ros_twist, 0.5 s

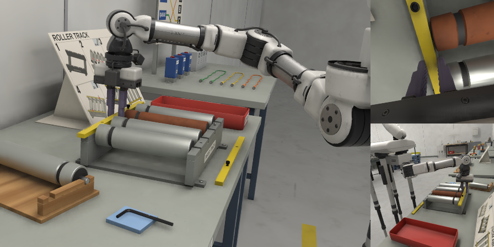R 791 -106 93, 1 0 -100, -100 0 -1, 17. Base. Camera 353 880 377, 24 -93 -27, -96 -27 9

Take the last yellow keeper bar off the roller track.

twist: {linear: {x: 0.072, y: 0.002, z: 0.028}, angular: {x: -0.01, y: 0.01, z: -0.02}}
gripper: {position: 0.000}
cmd_vel: {linear: {x: 0.000, y: 0.000}, angular: {z: 0.000}}
